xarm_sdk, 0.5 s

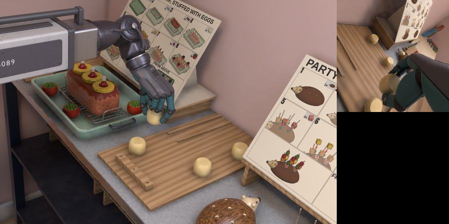R 629 -9 136, -4 -3 -100, 48 -88 1, 40, tips 15 18 122, 24 73 123, 6 72 123, -8 30 66, -17 31 59. Base. Camera 82 -802 731, 51 69 -52, 84 -53 12
arm.set_servo_cartesian([629.3, -9.2, 136.0, 179.6, 2.6, 28.7])
arm.set_gripper_position(362)
arm.move_thumb(14.8, 18.0, 121.8)
arm.move_index(23.6, 73.4, 122.9)
arm.move_middle(6.3, 72.1, 122.8)
arm.move_ring(-8.1, 29.7, 66.4)
arm.move_little(-16.9, 31.1, 58.8)
base.move(0.0, 0.0, 0.0)

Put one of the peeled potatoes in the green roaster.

arm.set_servo_cartesian([570.1, 75.5, 136.6, 179.9, 2.9, 24.1])
arm.set_gripper_position(220)
arm.move_thumb(15.9, 28.0, 119.9)
arm.move_index(22.8, 67.2, 122.2)
arm.move_middle(6.5, 68.0, 121.8)
arm.move_ring(-7.9, 28.5, 63.2)
arm.move_little(-16.1, 31.1, 57.0)
base.move(0.0, -0.2, 0.0)
